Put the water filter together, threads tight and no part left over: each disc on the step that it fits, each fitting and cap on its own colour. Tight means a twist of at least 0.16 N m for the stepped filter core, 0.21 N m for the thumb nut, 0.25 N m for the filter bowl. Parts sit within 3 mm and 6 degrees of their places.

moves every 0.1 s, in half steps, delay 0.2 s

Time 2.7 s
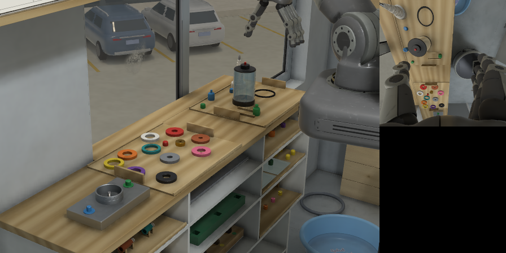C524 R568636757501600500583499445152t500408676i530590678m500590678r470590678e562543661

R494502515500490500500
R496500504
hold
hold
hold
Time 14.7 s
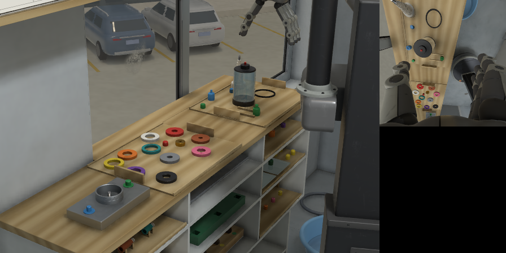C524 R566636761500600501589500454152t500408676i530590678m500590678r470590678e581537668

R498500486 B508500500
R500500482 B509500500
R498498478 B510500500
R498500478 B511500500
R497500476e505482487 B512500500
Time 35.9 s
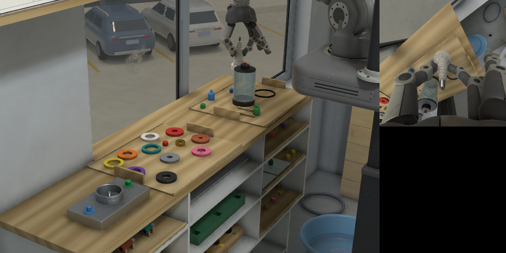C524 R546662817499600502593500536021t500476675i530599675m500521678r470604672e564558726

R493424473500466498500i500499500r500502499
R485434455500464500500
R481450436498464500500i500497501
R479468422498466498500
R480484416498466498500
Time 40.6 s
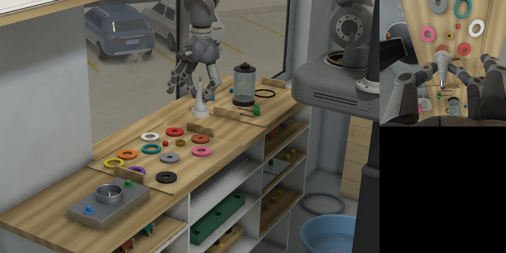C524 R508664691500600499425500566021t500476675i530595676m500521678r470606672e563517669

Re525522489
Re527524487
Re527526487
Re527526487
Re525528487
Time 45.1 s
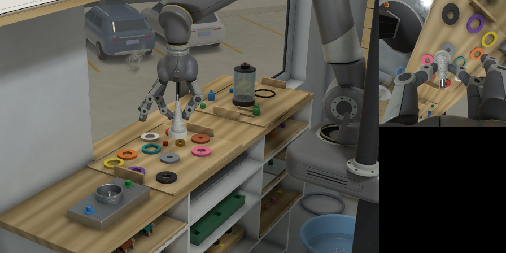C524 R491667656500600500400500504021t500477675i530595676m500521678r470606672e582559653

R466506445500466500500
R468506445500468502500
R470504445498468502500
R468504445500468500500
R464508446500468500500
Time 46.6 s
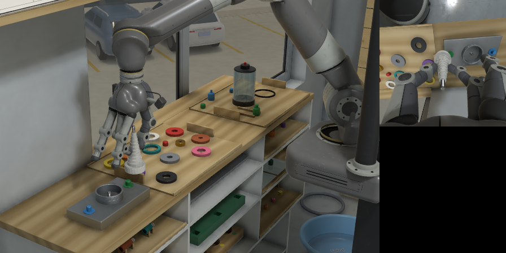C524 R464671610501600500439501421021t500477675i530595676m500521678r470606672e552573647

R490498487
R498500496500498500500
hold
hold
hold
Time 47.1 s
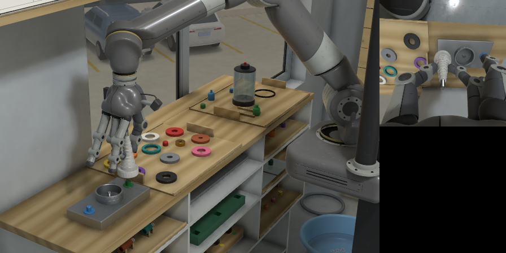C524 R461671606500600500446500416021t500477675i530595676m500521678r470606672e548576646

R497500492
R492500487
R486500479
R481500474
R480500468
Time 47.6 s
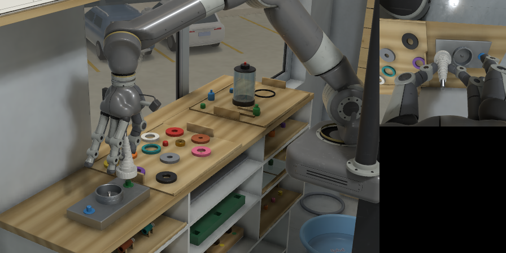C524 R460671604500600500446500416021t500477675i530595676m500521678r470606672e547577645

R482500464
R480500464
R478502464
R478506466
R481510470
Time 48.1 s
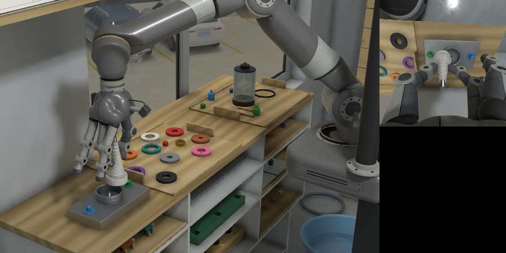C524 R454671595500600500446500416021t500477675i530595676m500521678r470606672e541582640

R488512481
R495514492
hold
R500502500
hold
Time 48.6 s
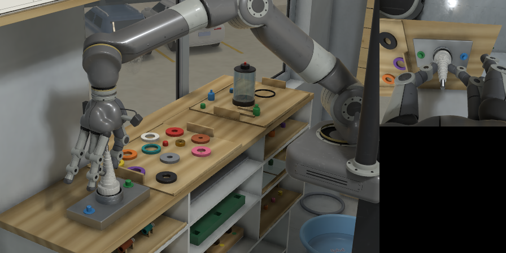C524 R451674589500600500446500416021t500477675i530595676m500521678r470606672e537588636

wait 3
R502500502
R500502502
R500504502
R500506502
R502506502
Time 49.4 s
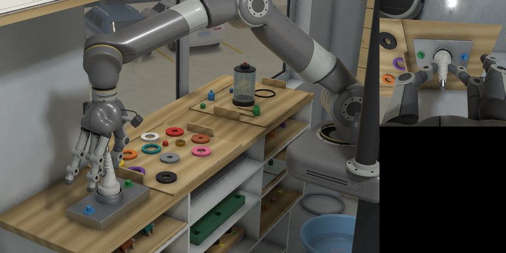C524 R451675589500600500446500416021t500477675i530595676m500521678r470606672e537588636

R502506500
R500508500
R500508500
R500508500
R500506500
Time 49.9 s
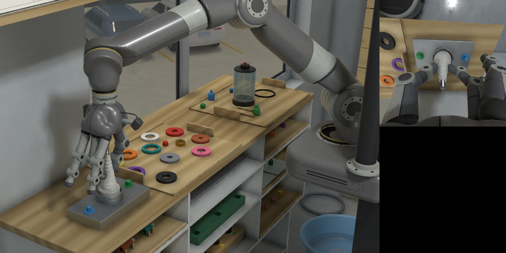C524 R451677589500600500446500416021t500477675i530595676m500521678r470606672e536588636

R500506500
R500506500
R500498500
hold
R500500500
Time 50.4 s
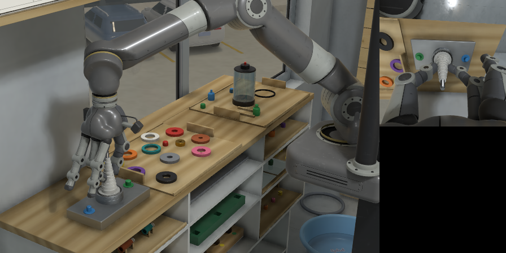C524 R451679589500600500446500416021t500477675i530595676m500521678r470606672e536589636

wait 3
R500500500500502500500
R500500500500514500500
R500500500500530500500
R500502500500548500500
R500502500500560500500
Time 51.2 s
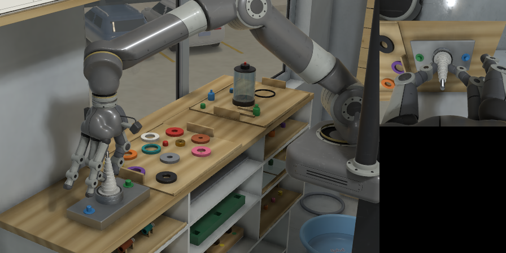C524 R451679589500600500437500423021t500476675i530595676m500521678r470606672e536588635

R500500500500562500500
R500502500500564500500
R500502500500564500500
R500502500500564500500
R500502500500564500500
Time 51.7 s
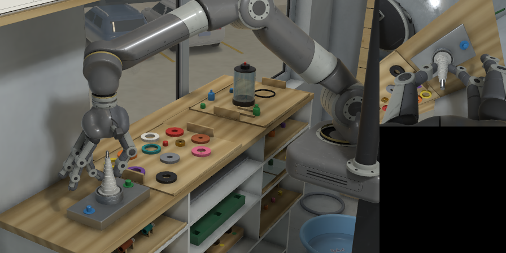C524 R450679590500600500404500472021t500476675i530595676m500521678r470606672e537588632

R500502500500562500500
R500500500500562500500
R500500500500564500500
R500502500500564500500
R500502500500564500500
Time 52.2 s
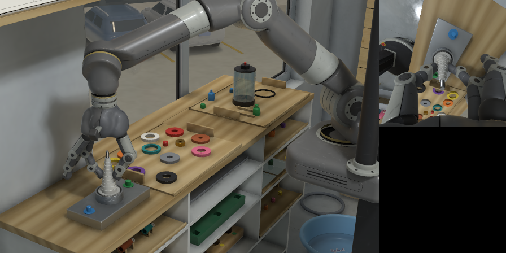C524 R450679590500600500404500528021t500476675i530595676m500521678r470606672e538587629

R500500500500564500500
R500500500500564500500
R500502500500562502500
R500502498500562502500
R500500500500564500500
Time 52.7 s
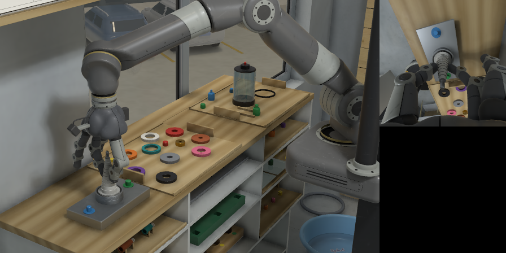C524 R450679590500600500439500579021t500477675i530595676m500521678r470606672e540587626

R500500500500564500500
R500502500500564500500
R500502500500564500500
R500502500500564500500
R500500500502558500500
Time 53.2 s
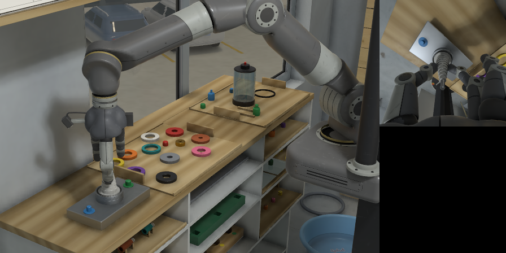C524 R451679591499600500496500600021t500477675i530595676m500521678r470606672e541586622

R500502500500548500500
R498502500500534500500
R500500500500518500500
hold
hold
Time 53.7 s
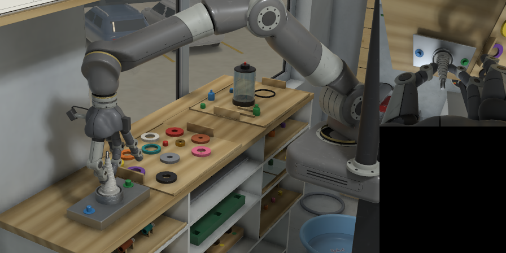C524 R451679591500600500541500591021t500477675i530595676m500521678r470606672e542587619

Rt500517493i500499500m500473488
Rt500514495m500477491
Rt500512496m500480492
Rt500511496m500482493
Rt500510497m500484494
Rt500509497
Rt500508497m500485495
Rm500486495
hold
Rt500508498
Rm500487496
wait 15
R500502500500504500500t500507498
R500502500500516500500
R500502500500526500500
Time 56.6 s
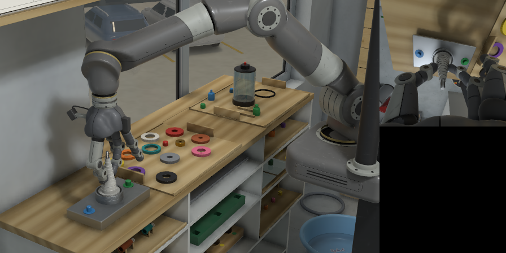C524 R451679591500600500542500591022t500476676i530594676m500522678r470606672e543587619

R500502500500530500500
R500502500500530500500
R500502500500530500500
R500502500500532500500
R500502500500532500500
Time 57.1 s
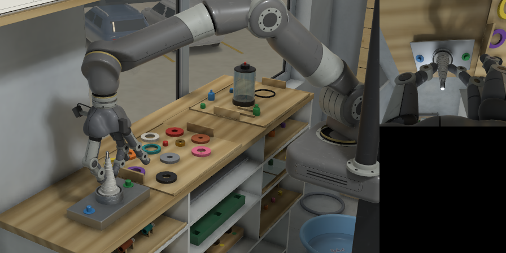C524 R451679591500600500563500578022t500476676i530594676m500521678r470606672e543587617

R500502500500530500500
R500502500500530500500
R500502500500530500500
R500502500500530500500
R500502500502530500500
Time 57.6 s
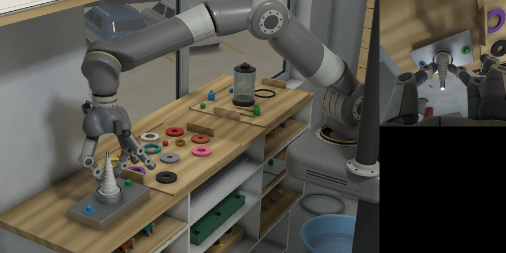C524 R452679591500600500584500554022t500476676i530594676m500521678r470606672e544587615

R500502500502530500500
R500502500500530500500
R500502500500530500500
R500502500500530500500
R500502500500530500500
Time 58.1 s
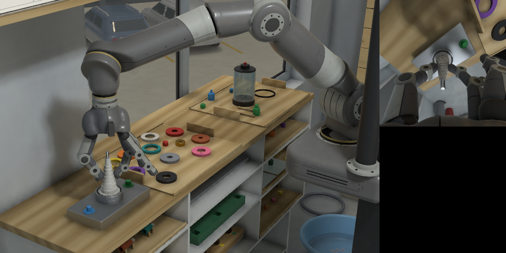C524 R452679590500600501595500530022t500476676i530594676m500521678r470606672e544588613

R500502500500526500500
R500502500500514500500
hold
hold
R500502500500504500500
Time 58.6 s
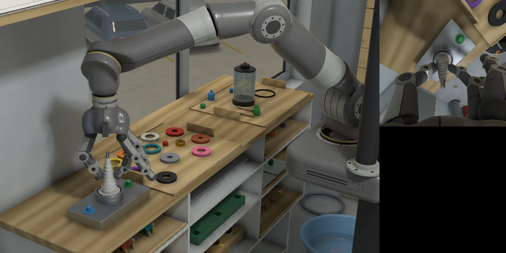C524 R452679590500600501600500510022t500476676i530594676m500521678r470606672e545588611

R500502500500518500500
R500502500500530500500
R500502500500532500500
R500502500500532500500
R500502500500532500500
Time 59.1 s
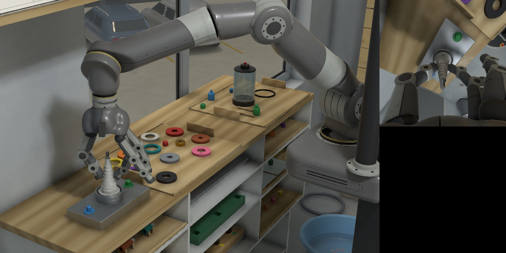C524 R452679590500600501600500494022t500476676i530594676m500521678r470606672e545588610

R500502500500526500500
R500502500500520500500
R498502500500516500500
R500502500500514500500
R500502500500514500500
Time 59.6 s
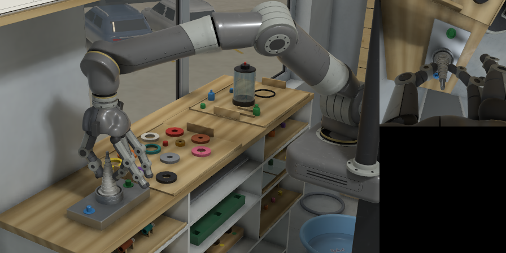C524 R452679590500600500595500469022t500476676i530594676m500521678r470606672e548592600

R500502500500514500500
R500502500502514500500
R500502500500514500500
R500502500500514500500
R500502500500514500500
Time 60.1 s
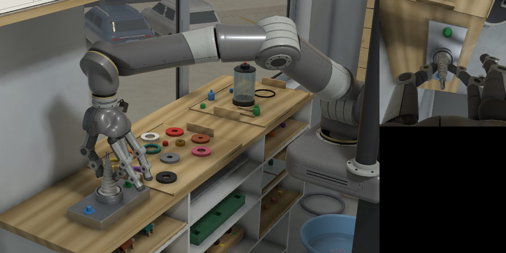C524 R452679590500600501590500457022t500476676i530594676m500521678r470606672e549598592

R498502500500514500500
R500502500500514500500
R500502500500514500500
R500502500500516500500
R500502500500518500500
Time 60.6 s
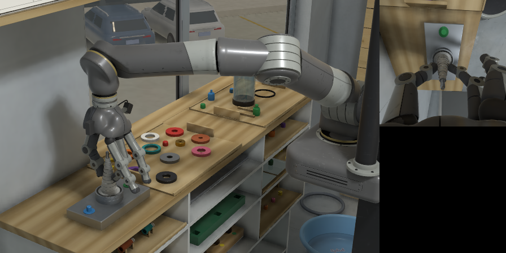C524 R452679590500600501583500445022t500476676i530594676m500521678r470606672e550606585

R500502500500518500500
R500502500500516500500
R498502500500516500500
R498502500500518500500
R500502500500518500500
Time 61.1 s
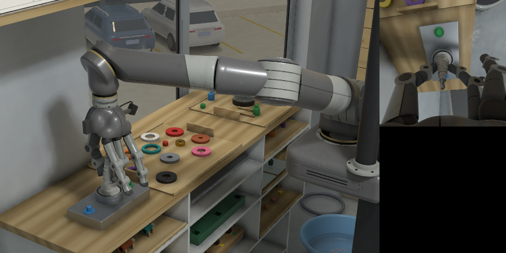C524 R452679590500600501573500432022t500476676i530594676m500522678r470606672e549617578

R500502500500518500500
R500502500500518498500
R500502500500514498500
hold
R500502500500502500500
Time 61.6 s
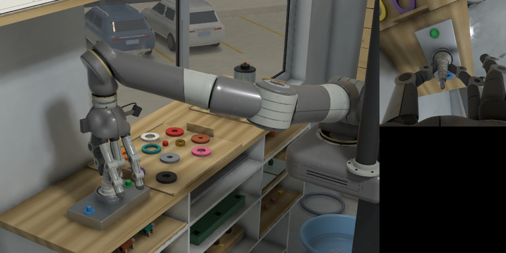C524 R452679590501600501560500420022t500476676i530594676m500522678r470606672e547630575

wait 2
R500500500t500505499m500492498r500501499
Rt500501500m500499500r500501500
Rt500499500m500501500
Rt500497500m500502500r500501499
Rt500496500m500503500
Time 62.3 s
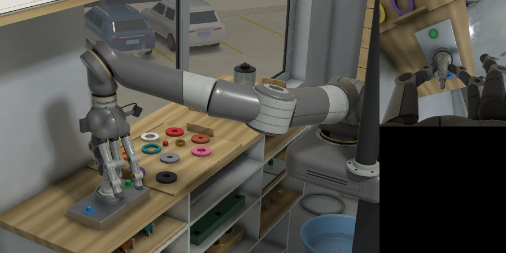C524 R452679589501600501559500419023t500475676i530594676m500522679r470605672e546632574

Rm500503500r500499501
Ri500506498r500502499
Ri500515492r500511492
Ri500517491r500509494
Ri500516490r500514489
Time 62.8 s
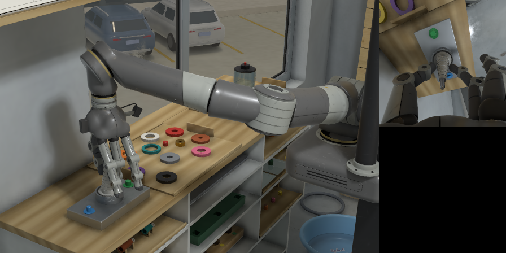C524 R452679589501600501559500419031t500471676i530598675m500526679r470607671e546632574

Ri500515490m500500499
Ri500512490r500509492
Ri500508493r500506495
Ri500503497
Ri500503497
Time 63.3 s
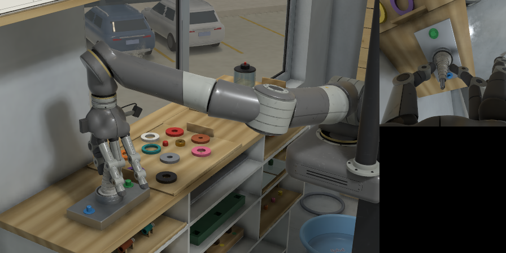C524 R452679589501600501559500419031t500471676i530621660m500526678r470621660e546632574

Ri500503497
hold
Ri500503497
Ri500507494
hold
R500500500500490500500
R500500502500466500500
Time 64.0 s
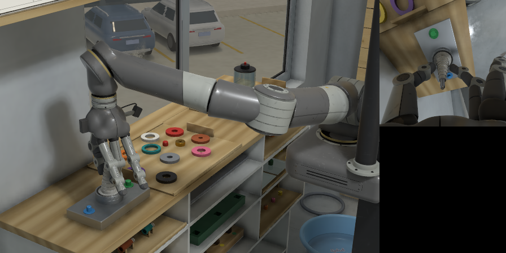C524 R452679589501600501559500419032t500471676i530620662m500526678r470625657e546632574

R500498502500448500500
R502498500500442500500
R502500500500440500500
R500498500500440500500
R500498502500442500500
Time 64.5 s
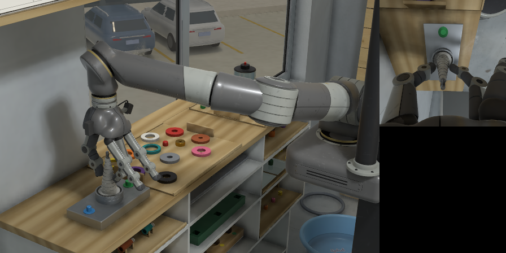C524 R452679590501600501586500449032t500471676i530625657m500526678r470625657e547627575

R500500502500442500500
R500500500500442500500
R500498500500442500500
R500498500500442500500
R500498500500442500500
